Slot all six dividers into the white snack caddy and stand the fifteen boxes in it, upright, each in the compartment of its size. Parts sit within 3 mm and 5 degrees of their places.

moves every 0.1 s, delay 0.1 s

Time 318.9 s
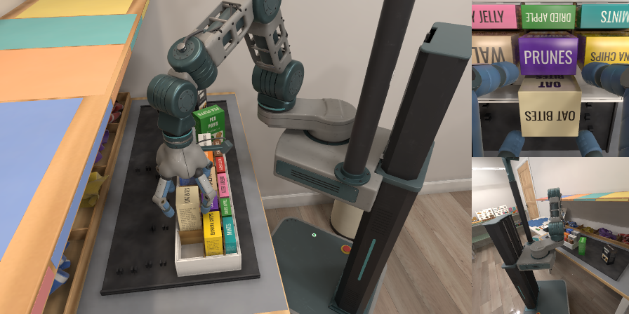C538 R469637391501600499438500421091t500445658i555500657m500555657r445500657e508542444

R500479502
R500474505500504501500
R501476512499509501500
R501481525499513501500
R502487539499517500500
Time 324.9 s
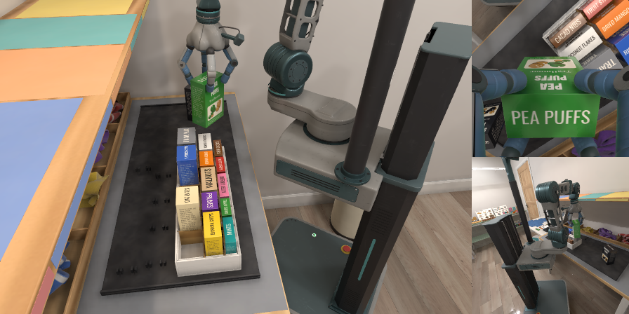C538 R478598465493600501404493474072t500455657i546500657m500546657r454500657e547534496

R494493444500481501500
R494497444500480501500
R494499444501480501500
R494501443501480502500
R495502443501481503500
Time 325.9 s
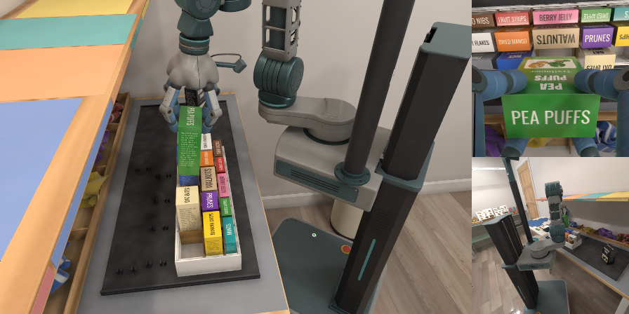C538 R472599414487599499437491423072t500455657i546500657m500546657r454500657e526533471

hold
hold
hold
hold
R498506500500500498500
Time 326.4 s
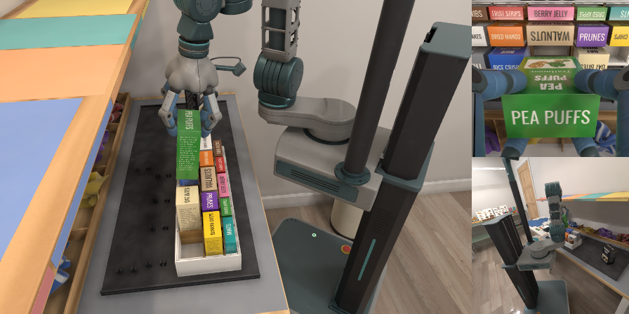C538 R471599412485599498439490421072t500455657i546500657m500546657r454500657e525533469

R495512500500500496500
R493514500500500495500
R493514500500500495500t500512497i480501494m499479493r521501494
R493514500499501495500
R493514500499501495500
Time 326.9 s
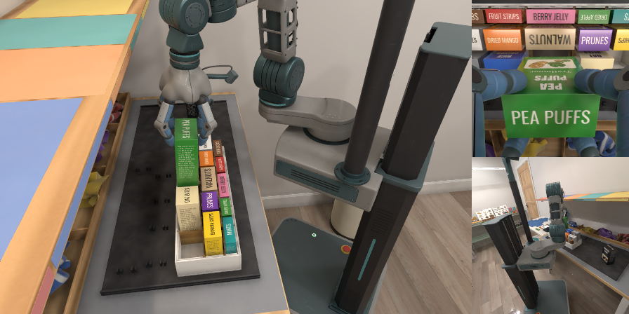C538 R469607412493600499438495422072t500455657i546500657m500545657r454500657e520534466

R494516500500500496500
R496519500500500497500
R498523500500500498500
R499526501
R500525500
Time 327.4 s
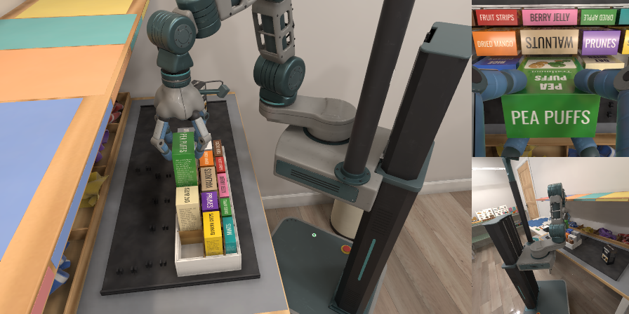C538 R467618412499600499438498422072t500455657i546500657m500545657r454500657e516536463

R501522500i480501495m499479494r521501494
R501519500
R500520500
R500524500
R500528501
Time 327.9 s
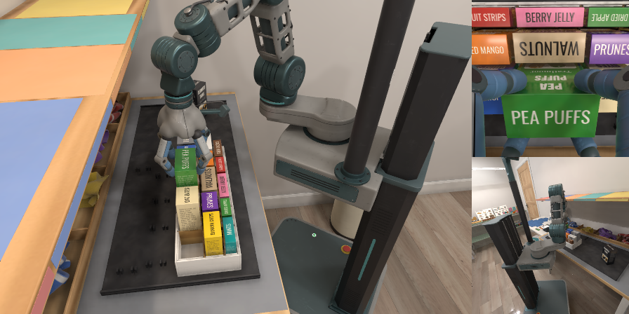C538 R467628412498600499438498422072t500455657i546500657m500545657r454500657e514537462

R500524501
R500517501
R500508500
Rt500512498i480501495m499479494r521501494
Ri480501495m499479494r521501494
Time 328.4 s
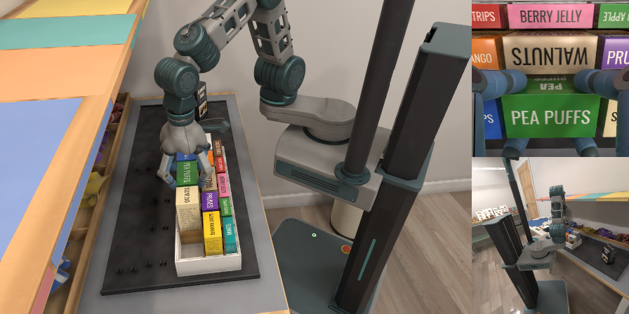C538 R467638412499600499438498422072t500455657i546500657m500545657r454500657e511538459

Ri480501495m499479494r521501494
Ri480501494m499479494r521501494
Rt500506499i490500498m499489498r511500498
Rt500500499i500500501m500501500r500500499
R500499500t500498500i502500500m500502500r498500500
Rt500496500i504500500m500504500r496500500
Rt500494501i506500500m500506500r494500501
Rt500493500i507500500m500506500r494500500
Rt500495500i505500500m500505500r495500500
R501498500t500495500i505500500m500505500r495500500
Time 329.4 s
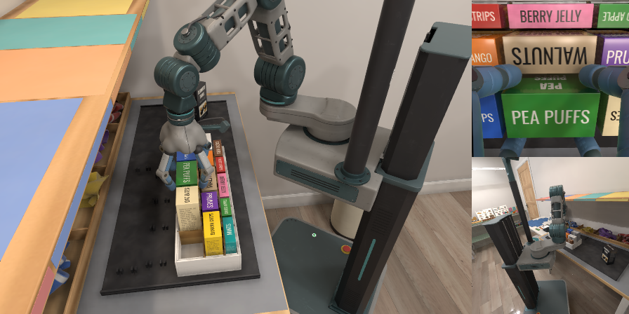C538 R467637412498600499438498422088t500446657i554500657m500553657r446500657e511538459

R501490500t500498500i503500500m500503500r497500500
R501482501i502500500
R500476505500501500500
R498475512499502500500
R496480527500504499500
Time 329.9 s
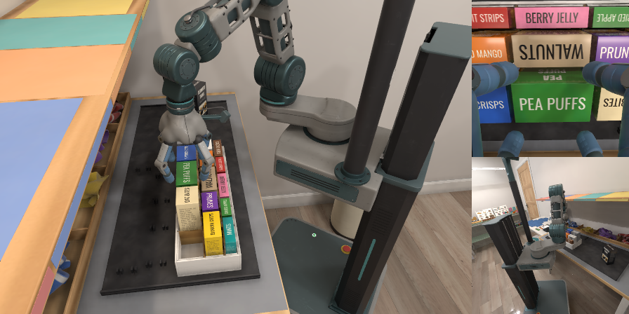C538 R467630413498600498437498422093t500444657i556500657m500556657r444500657e514537462

R495486542501505499500
R493492556501506498500
R492496564501507498500
R491500568501508497500e509500532
R492501567501507498500e508501530
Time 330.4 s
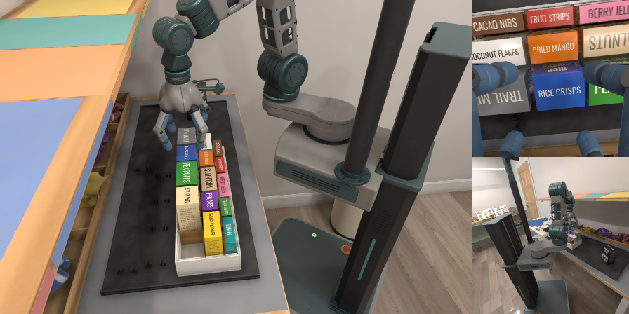C538 R463624439500600499429500429093t500444657i556500657m500556657r444500657e519535475

R493502568501507498500
R493502568501507499500
R494503567501507499500
R495503567501507500500
R495503568501507500500
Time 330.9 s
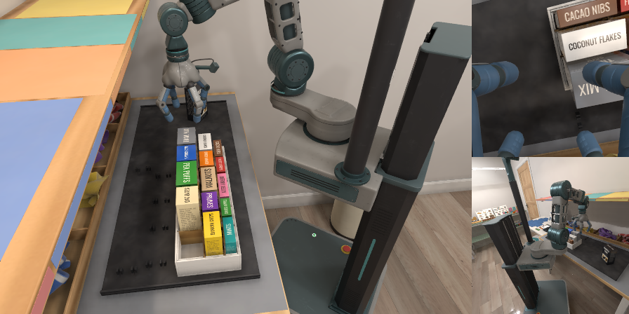C538 R460626474503600499421502438093t500444657i556500657m500556657r444500657e523535489

R496503568501508501500
R496503568501508501500
R498504568501507502500
R498505568501507502500
R500506566501508502500
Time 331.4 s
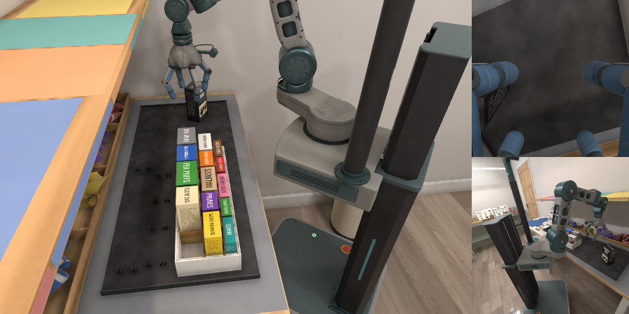C538 R458628513501600500413501450093t500444657i556500657m500556657r444500657e524537503

R501508560501509501500
R502509552501508501500
R503508539501506501500
R503507526500505501500
R502504512
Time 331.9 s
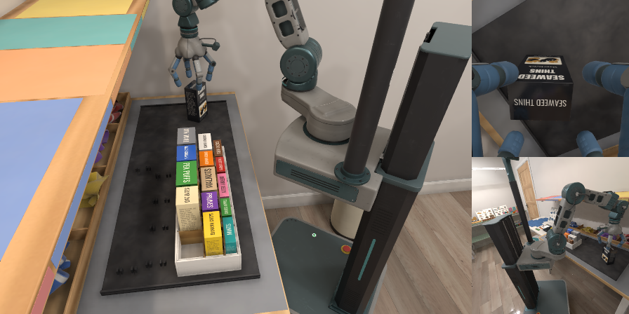C538 R459632536500600500408500461093t500444657i556500657m500556657r444500657e522540511

hold
hold
hold
R500500500
R499504500
R499512500
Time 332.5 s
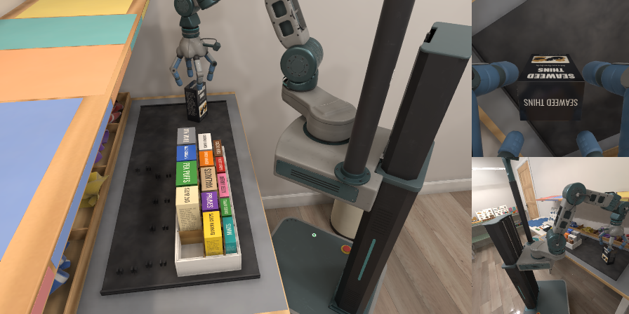C538 R460632538500600500407500462093t500444657i556500657m500556657r444500657e522540513

R500517500
R500516500
R500511500
R500505500
hold
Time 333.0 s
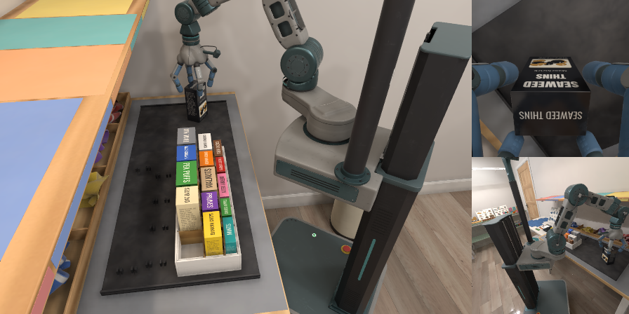C538 R459639538500600499407500462093t500444657i556500657m500556657r444500657e519542514

hold
Rt500505500i495500500m500495500r505500500
hold
Rt500505500i495500500r505500500
Rt500505500i495500500m500495500r505500500
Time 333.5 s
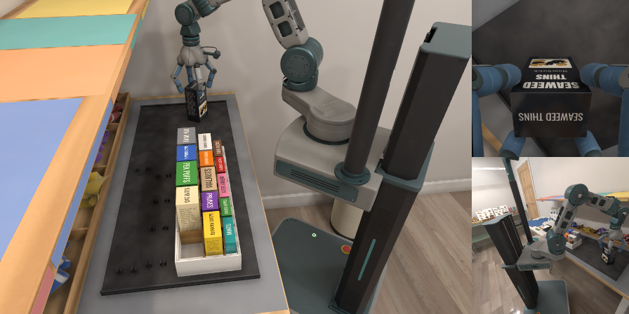C538 R459639538500600500407500462084t500449657i552500657m500552657r448500657e519542514

Rt500505500i495500500m500495500r505500500
Rt500505500i495500500r505500500
Rt500499500i495500500m500495500r505500500
Rt500503499r505500499
Rt500509498i487500497m500487497r513500497
Rt500515497i479500495m500480495r521500495
Rt500515496i478500494m500478494r522500494
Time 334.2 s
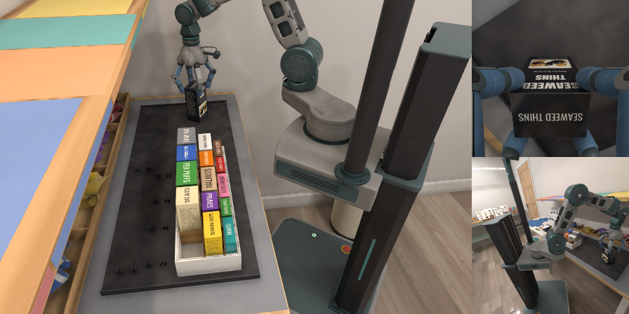C538 R459639538500600500407500462076t500453657i548500658m500547657r452500657e519542514

hold
Rt500513497
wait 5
R500491497
R500481492
R500470478500499500500
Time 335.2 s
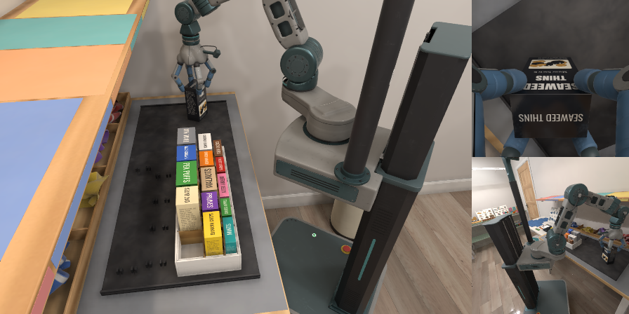C538 R459637537500600500407499462072t500455657i545500657m500546657r454500657e520541513

R500464465500497499500
R500462452500497499500
R500463445499497499500
R500464441499497500500
R500465440499497500500
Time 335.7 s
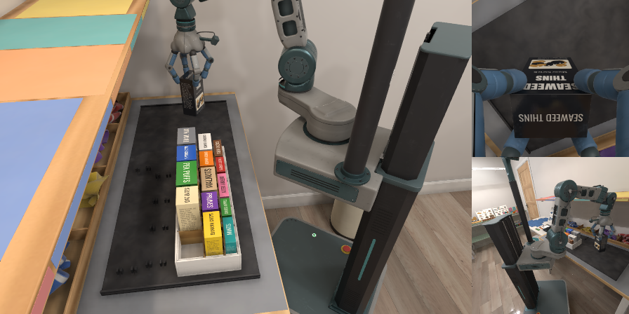C538 R459617513500600499409500458072t500455657i545500657m500546657r454500657e529535501

R501467439499497500500e511496485
R502469439499497501500
R503471438499497502500
R503473436499496502500
R503480434499496502500
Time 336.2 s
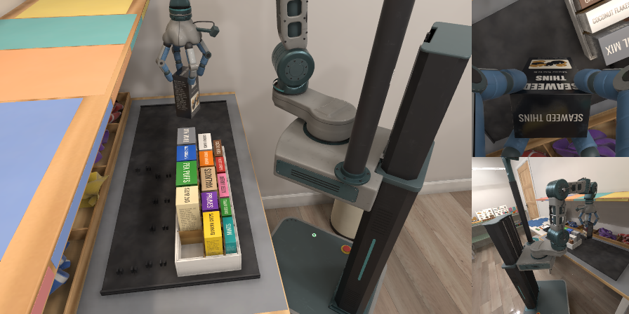C538 R460603484497600499412497454072t500455657i545500657m500546657r454500657e533533495

R503486434498497501500
R504492433498496501500
R504495432498495501500
R505497431498495500500
R506497431498496500500
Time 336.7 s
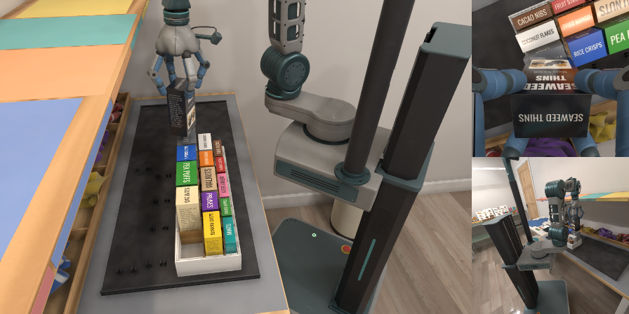C538 R462597449495600497415494447072t500455657i545500657m500546657r454500657e530533486

R506498432498495501500
R507498432497495501500
R507497432497494502500
R507497433496494502500
R507498432495494503500
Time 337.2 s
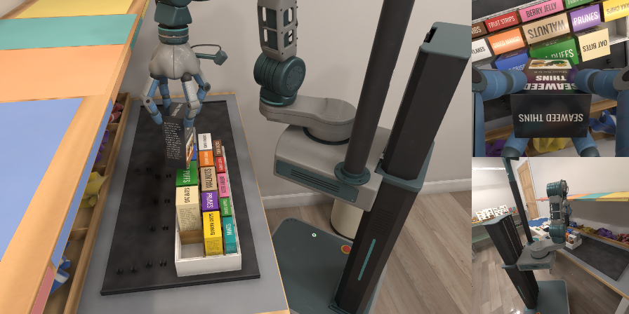C538 R465596414494600493420491440072t500455657i545500657m500546657r454500657e521534471

R507500433495494503500
R507503436496493503500
R506507441497493502500
R505516453499493501500
R503526466503492499500
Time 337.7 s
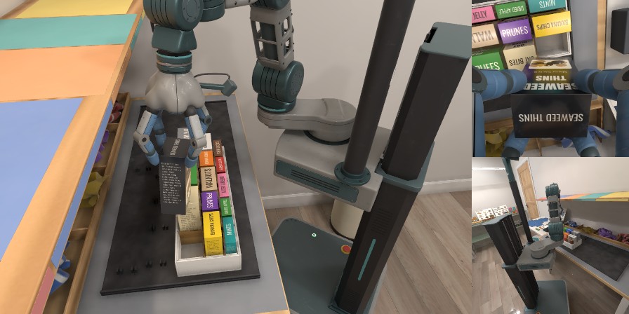C538 R469598380491599486428484432072t500455657i545500657m500546657r454500657e515536451

R502538478507492497500
R502544486509492495500
R501538493508494496500
R501526498506495497500
R501512500
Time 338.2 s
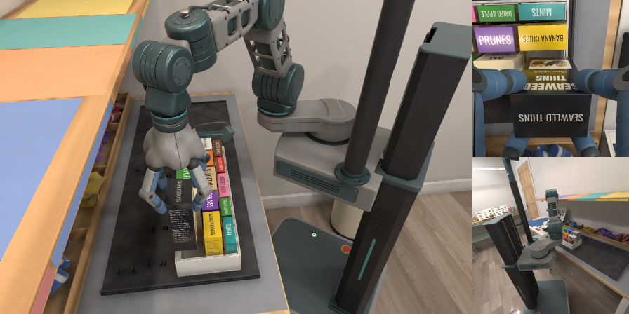C538 R470617371499600498437498422072t500455657i545500657m500546657r454500657e509543435

hold
R501500501501500500500
hold
R500499500500500500500
R501501502
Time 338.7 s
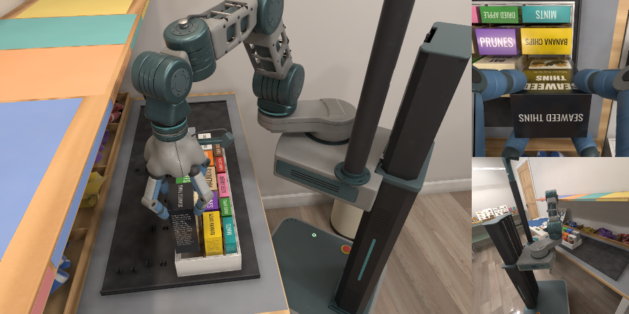C538 R470619372500600501438501421072t500455657i545500657m500546657r454500657e508544432

R503506505
R504511506
R502513504499501500500
R501515502
R501518501
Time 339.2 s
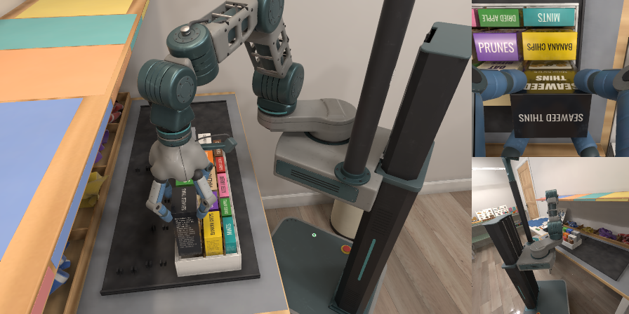C538 R471624373500600500438500422072t500455657i545500657m500546657r454500657e508544434

R501522500
R500527500e495509496
R500525500
R500519501
R500510501
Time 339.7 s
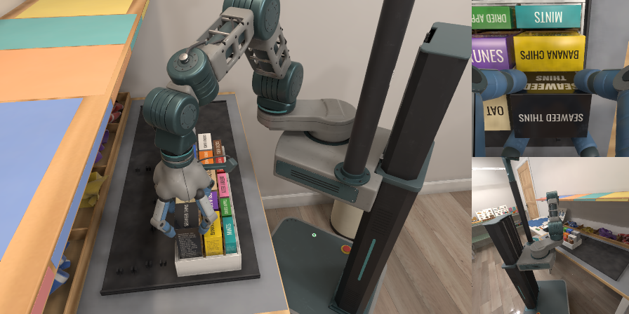C538 R471637373500600500438500422072t500455657i545500657m500546657r454500657e506547432

R500504501
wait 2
Rt500509498i485500496m500484496r515500497
Rt500503499i495500499m500495499r505500499
Rt500499500i501500500m500501500r499500500
Rt500497500i503500500m500503500r497500500
Rt500495500i505500500m500505500r495500500
Rt500491500i509500500m500509500r491500500
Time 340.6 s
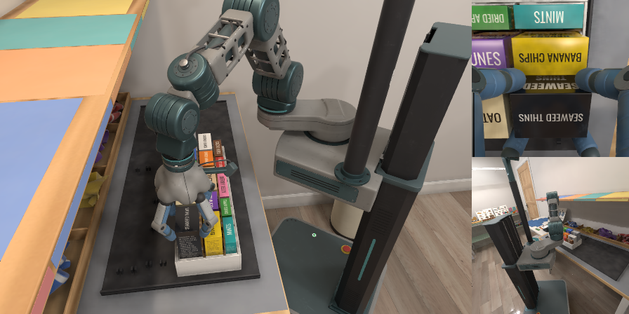C538 R471638374500600500438500422076t500453657i547500657m500548657r452500657e506547432

Rt500490500i510500500m500510500r490500500
Rt500494500i507500500m500506500r494500500
Rt500499500i502500500m500502500r499500500
R500495500m500499500
R500485500
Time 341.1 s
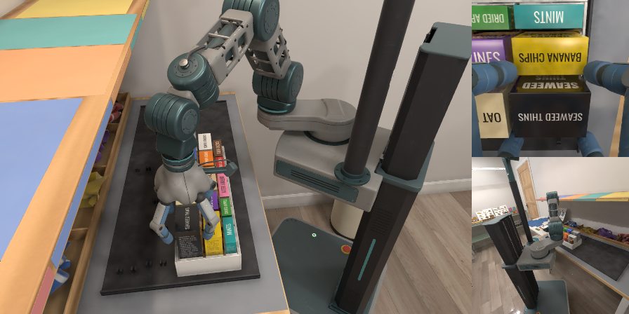C538 R471638374500600500438500422095t500443657i557500657m500557657r443500657e506547432

R502478500
R507476501
R518478503
R533482505
R544488506
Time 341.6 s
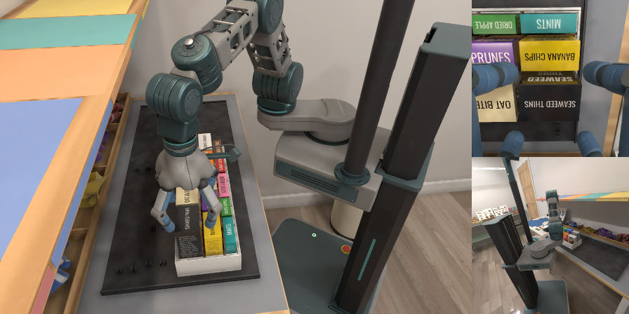C538 R476627374500600499438499422093t500444657i556500657m500556657r444500657e511542437

R548493506
R543497505
R533499504
R520500503
R509500501
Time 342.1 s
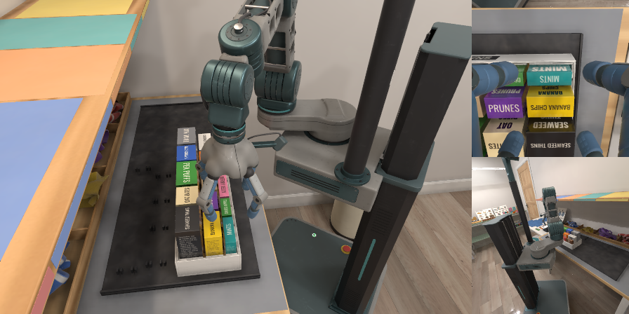C538 R497624377499600499438499422093t500444657i556500657m500556657r444500657e519538443

hold
hold
hold
hold
hold
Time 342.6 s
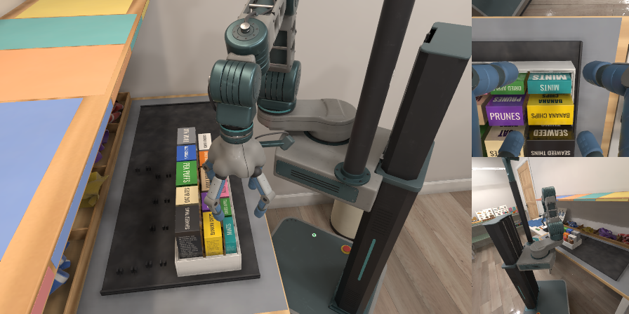C538 R498624377500600500438500422093t500444657i556500657m500556657r444500657e519538443

hold
hold
hold
hold
hold
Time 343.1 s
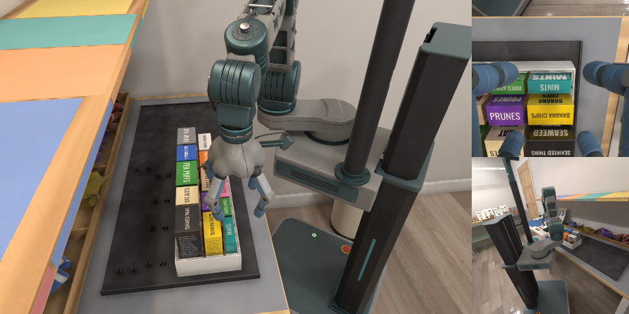C538 R498624377500600500438500422093t500444657i556500657m500556657r444500657e519538443

hold
hold
hold
hold
hold
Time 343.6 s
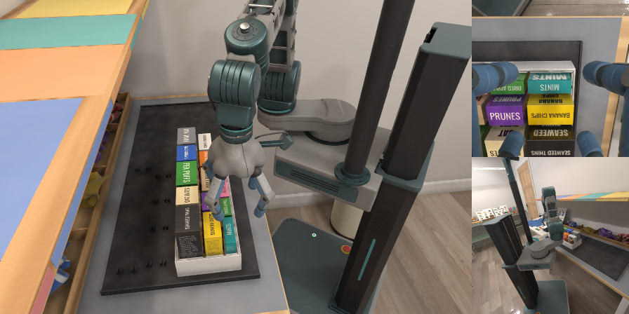C538 R498624377500600500438500422093t500444657i556500657m500556657r444500657e519538443

done
